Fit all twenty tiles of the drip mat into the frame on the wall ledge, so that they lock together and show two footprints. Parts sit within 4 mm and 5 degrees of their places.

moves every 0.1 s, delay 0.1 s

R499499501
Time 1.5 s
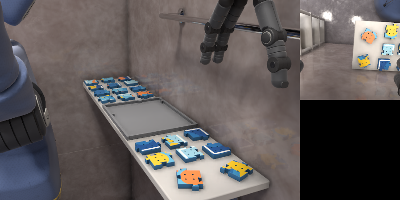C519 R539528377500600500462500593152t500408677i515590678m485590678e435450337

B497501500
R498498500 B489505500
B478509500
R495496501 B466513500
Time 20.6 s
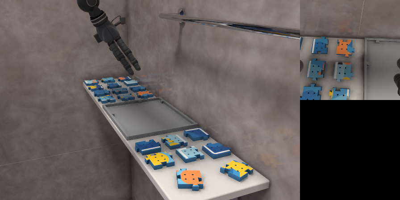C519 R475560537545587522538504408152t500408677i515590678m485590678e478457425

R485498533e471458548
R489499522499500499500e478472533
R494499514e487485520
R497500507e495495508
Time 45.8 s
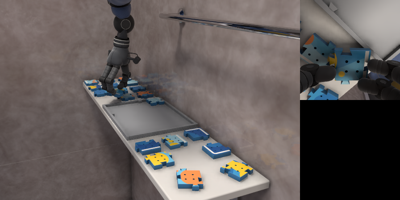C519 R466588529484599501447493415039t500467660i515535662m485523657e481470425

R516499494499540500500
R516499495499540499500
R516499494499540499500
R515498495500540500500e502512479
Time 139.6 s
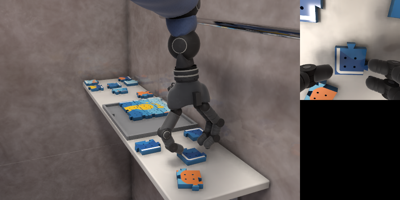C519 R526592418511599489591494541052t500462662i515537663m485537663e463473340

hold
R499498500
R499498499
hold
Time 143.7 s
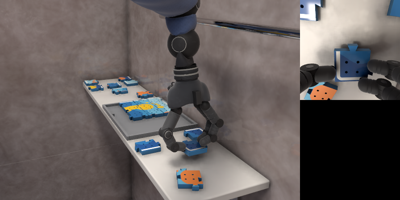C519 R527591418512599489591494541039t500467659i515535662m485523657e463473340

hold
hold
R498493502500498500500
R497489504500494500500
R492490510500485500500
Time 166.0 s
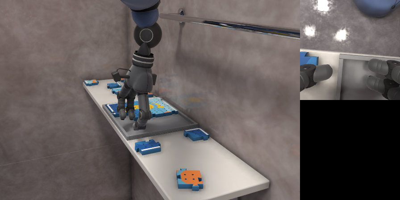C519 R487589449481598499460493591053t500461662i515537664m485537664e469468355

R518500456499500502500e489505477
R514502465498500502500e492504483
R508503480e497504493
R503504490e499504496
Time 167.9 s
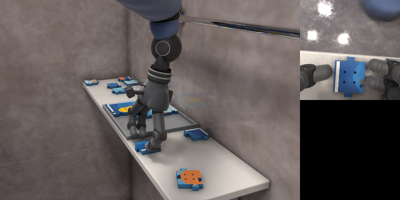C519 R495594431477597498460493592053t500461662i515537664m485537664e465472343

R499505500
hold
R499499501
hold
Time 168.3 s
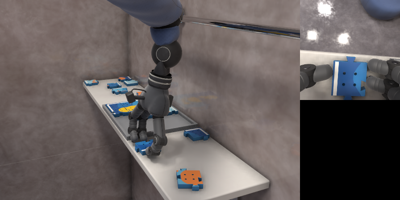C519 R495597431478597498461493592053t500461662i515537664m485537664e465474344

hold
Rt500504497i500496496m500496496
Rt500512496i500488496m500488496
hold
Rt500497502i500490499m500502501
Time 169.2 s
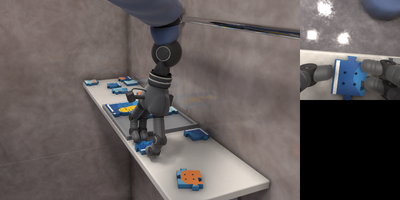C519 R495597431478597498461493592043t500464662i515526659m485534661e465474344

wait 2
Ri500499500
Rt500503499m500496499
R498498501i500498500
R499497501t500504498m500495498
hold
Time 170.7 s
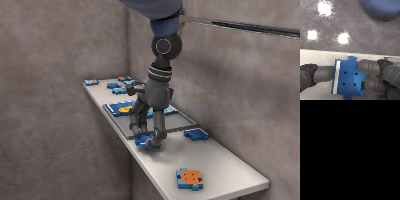C519 R495592431478597498461493592039t500466659i515520658m485534660e464472343

Rm500489496
Ri500499500
hold
hold
R498493503500502500500
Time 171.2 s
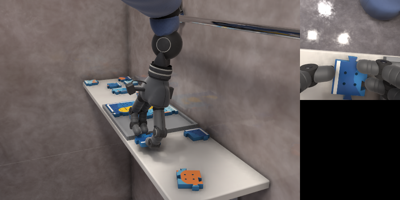C519 R495592431478597498461493592038t500466659i515519657m485534660e464471344

R497488507500506500500
R492489519500515500500
R487493531500524500500
R483497541500532500500e504508503
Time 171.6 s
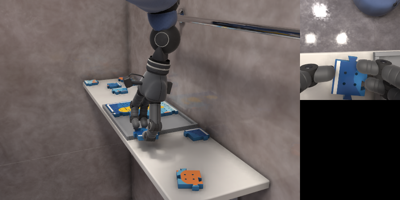C519 R493588437478597502475493597038t500466659i515519657m485534660e464470343

R482498545501535499500e504509504
R482498546501536499500e505511505
R483497546501537499500e506512507
R481497547501537500500e508512512
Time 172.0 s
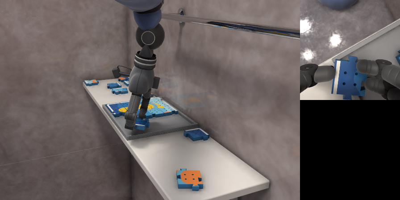C519 R486588456482598512526493596038t500466659i515519657m485534660e467473347

R479498546501537500500e509511515
R479498545501537499500e509508517
R480497545501536499500e511507524
R483498539501530500500e511506525
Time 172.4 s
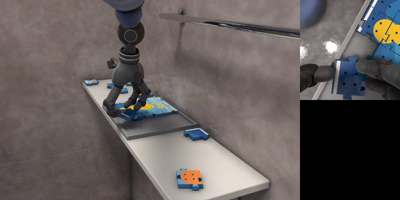C519 R479588475492598518572493569038t500466659i515519657m485534660e471476354

R486501531501524500500e509504522
R492506518501515499500e505506513
R497508506500506499500m500488495e503510503
R499505501e501506499
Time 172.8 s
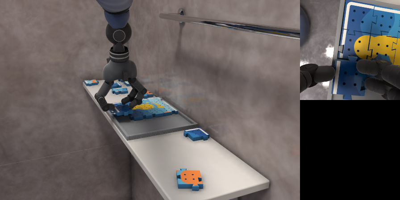C519 R475590486498598520589493544038t500466659i515519657m485534660e475477364

hold
hold
hold
R500500501498500499500
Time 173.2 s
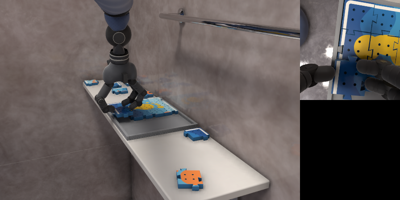C519 R475591486498598520590493544038t500466659i515519657m485534660e475479364

R501502500496500497500
R501503501
R500503501
R499504500
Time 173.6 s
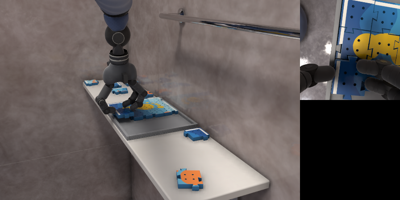C519 R476592486501599517589492544038t500466659i515519657m485534660e476478368

R499504500
R499504500
R499503500
hold
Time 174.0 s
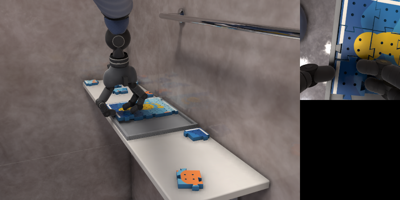C519 R476594486501599517589492544038t500466659i515519657m485534660e477479368

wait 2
Rt500504499m500494498
R499497501t500499500m500499500
R499496501t500499502i500502500m500502503
R499495501t500497505i500503500m500503505
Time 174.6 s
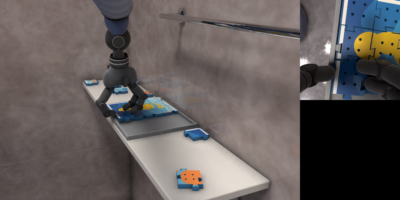C519 R476594486501599517589492544038t500466659i515519657m485534660e477480368

R499494501t500496507i500508501m500505507
R499492500t500498501i500515505m500501501
R498488501i500514505
R497485504499499500500t500500497i500510504
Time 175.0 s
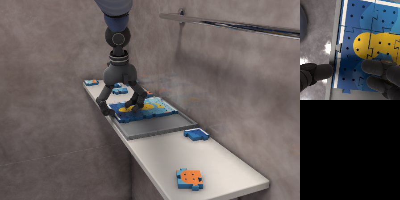C519 R476592486501599517589492544048t500462664i515529660m485538666e476479368

R494484513498491499500i500505502
R490485525498481498500t500500499e506485529
R485490536497473498500e509485543
R480496542496469497500t500499500e510488554
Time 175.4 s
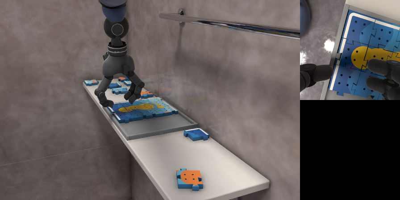C519 R473586493500599515579491560051t500462662i515536663m485537664e478474374

R479500544497468496500e508492557
R480499546497467496500e506490557
R481500544498467496500e503492556
R482501543499467495500e500493553
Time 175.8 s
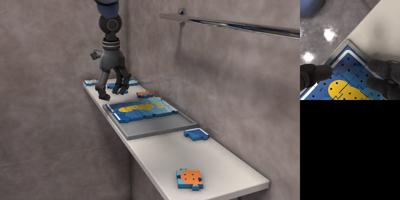C519 R465586512499600509542492591052t500461662i515536663m485537664e481468399

R481501543500467495500e498494550
R479500543500467495500e496494549
R479500544500467495500e495494548
R479500544501467495500e493495546
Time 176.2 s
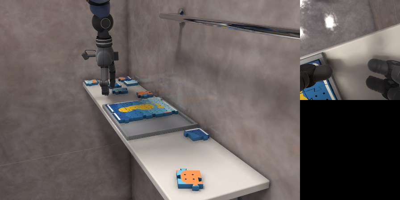C519 R457587530501600508493492599052t500461662i515536663m485537664e480464422

R480499545502467495500e492495542
R480499545502467496500e491497540
R481500544503467496500e491498536
R480501542504467496500e491499532
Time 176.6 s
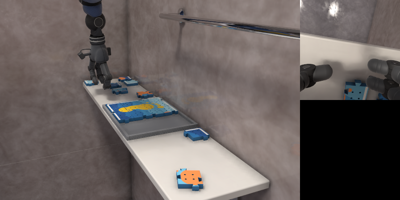C519 R449587549503599511446492584052t500461662i515536663m485537664e476462442

R481501542504467497500e491500530
R481500542504467497500e491501529
R482500543505467498500e491502527
R482500544506467498500e491503526
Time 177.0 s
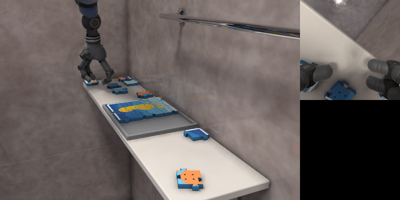C519 R441588567500599517412492548052t500461662i515536663m485537664e472460456

R482500543506467499500e490503526
R482500542505467499500
R483500542505468500500
R484500540505469501500
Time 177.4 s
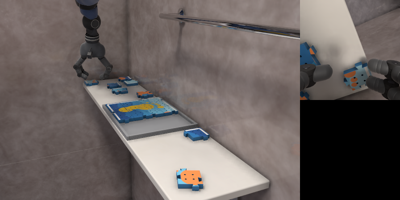C519 R434589586492597521400492500052t500461662i515536663m485537664e467460469

R487500535505473501500e488503524
R489500529504479501500
R492502518503487500500
R495505508502493500500
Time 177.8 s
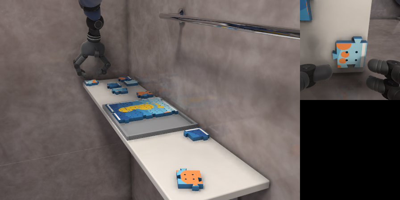C519 R428589600482596522407491464052t500461662i515536663m485537664e461461480

R498504502
R499501500
hold
R499499500500500500500
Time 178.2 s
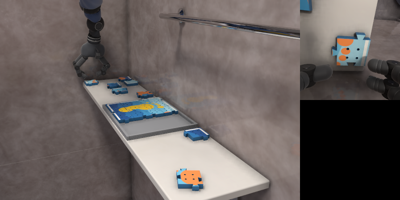C519 R428591601482596522409492460052t500461662i515536663m485537664e460462482

hold
R499500500
R498503499500499500500
R497507499500498500500
R496509500
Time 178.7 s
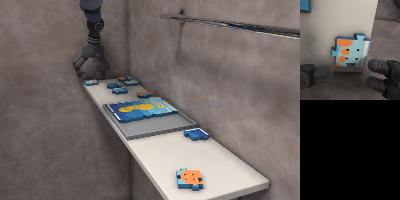C519 R428592601481596522409492459052t500461662i515536663m485537664e460463482

R497510500500499500500
R498508499
R499506498
hold
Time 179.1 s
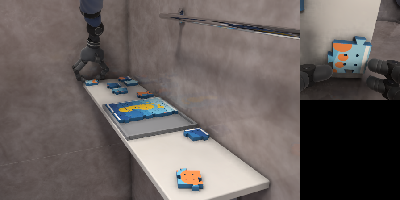C519 R427596601481596522410491458052t500461662i515536663m485537664e461466483

R499500500
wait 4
R500500499
hold
hold
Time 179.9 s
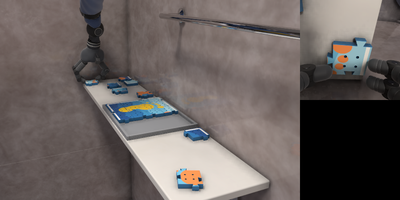C519 R427597600481596522410491458053t500461662i515536663m485537664e461466483

hold
Rt500509497m500492496
Rt500513497m500488496
Rt500504499
Rt500495501m500490499
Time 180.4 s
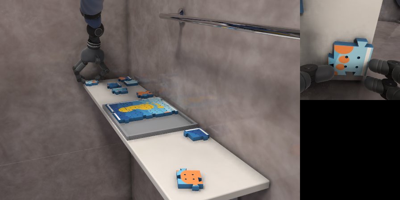C519 R427597600481596522410491458045t500467660i515538664m485531661e461466483

Rm500495499
Rm500495500
Rt500501499i500498500m500499500
R498499500t500504498i500496499m500499499
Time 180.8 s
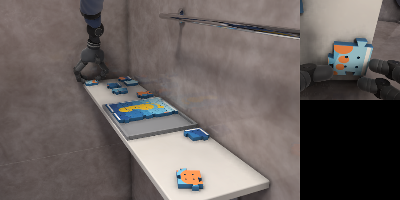C519 R427597600481596522410491458044t500462661i515537663m485522660e461466483

R498498500i500496498m500499499
Rt500504498
R499498500
R499498500m500499500
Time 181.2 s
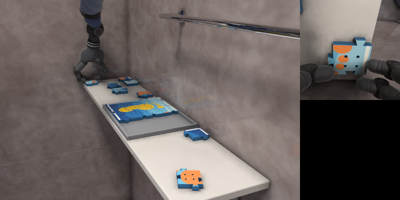C519 R427597600481596522410491458040t500465659i515535662m485521659e461466483

R500497500
R500496500t500504498i500496497m500497499
R499493500m500497500
R499491500i500495498m500497500
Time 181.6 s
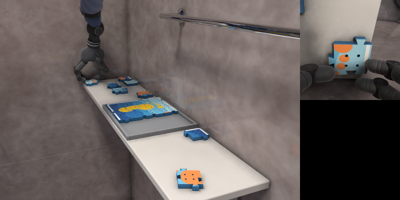C519 R427596600481596522410491458038t500467659i515535661m485519659e461466483

R499490500t500505499i500494498m500497500
R499490500t500504499i500496499m500497499
R498492500t500503501i500498501m500501501
Rt500504501i500491501
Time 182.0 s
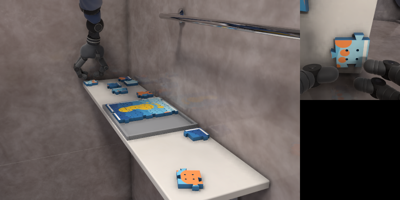C519 R427592600481596522410492458028t500472657i515529659m485516659e461463482

R499498500t500504501i500490501
Rt500505501i500495500
Rt500504500i500495500
Rt500501500i500499500
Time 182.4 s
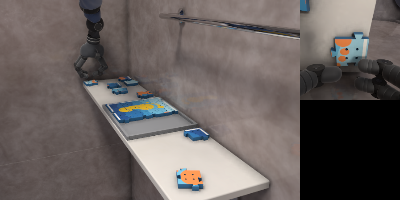C519 R427591600481596522410491458020t500477659i515521660m485518660e461463482

Rt500498500i500501500m500502500
Rt500492502i500508502m500509502
Rt500487503i500515503m500516503
Rt500487503i500515503m500517503
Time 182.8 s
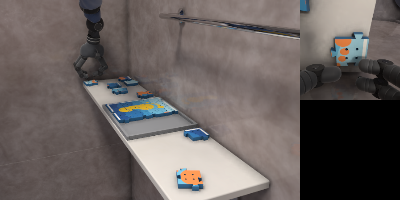C519 R427591600481596522410491458027t500473659i515524661m485522661e461463482

Rt500491502m500512502
hold
hold
hold
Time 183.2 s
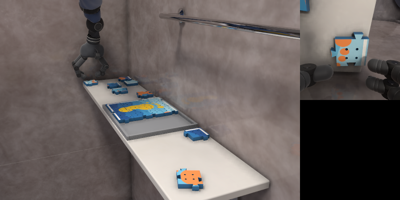C519 R427591600481596522410491458051t500462662i515536663m485536663e461463482

R498493500
R499488500500497500500
R501486496499488499500e492484504
R504489491497478498500
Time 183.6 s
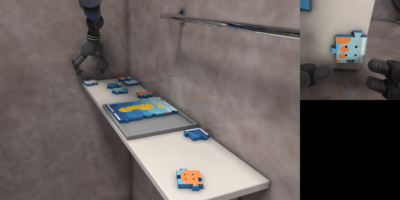C519 R427588600480596521411491455052t500462662i515537663m485537663e460461481

R505493487496470497500
R506498486496465496500
R506500485496463495500
R505501484496462495500e472480525
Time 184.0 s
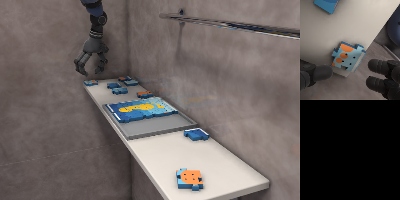C519 R429587594478597507440492420052t500462662i515537663m485537663e453451486

R505500484497462494500e483493518
R505500485498462493500e491502513
R504501486499462493500e493503511
R503501489499463494500e493502510
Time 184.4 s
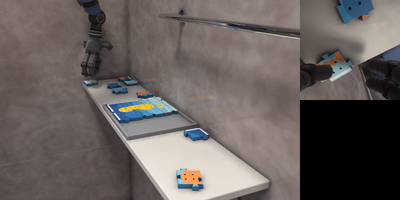C519 R432587587487599494491493401052t500462662i515537663m485537663e446446493

R500501493500463494500e495503508
R498500497501462493500e496503506
R497500500503462494500e495498504
R496500503503462494500e498499501
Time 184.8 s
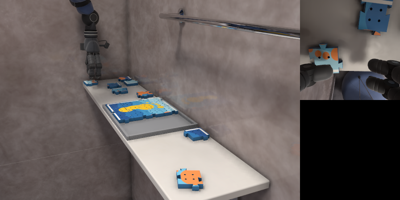C519 R433588584500600492544492411052t500462662i515537663m485537663e444446496

R496500505504462495500e501500499
R495501506504463496500e499495498
R496500507505463497500e502495494
R495500507506462497500e511503489
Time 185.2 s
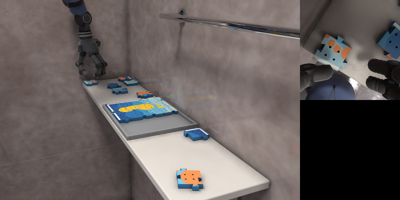C519 R432589587509600500585492448052t500462662i515537663m485537663e443444495

R496500507507462498500e513502486
R496500508507463499500e509498487
R495500508506463500500
R495500508506465501500
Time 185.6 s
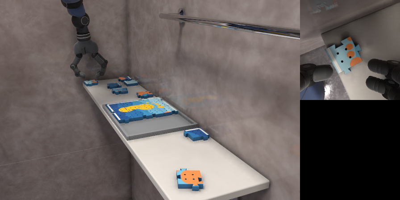C519 R430589591508599514600492500052t500462662i515537663m485537663e446443491

R496500508505469502500
R497501507504476502500
R498504505503485501500
R497505502502492501500
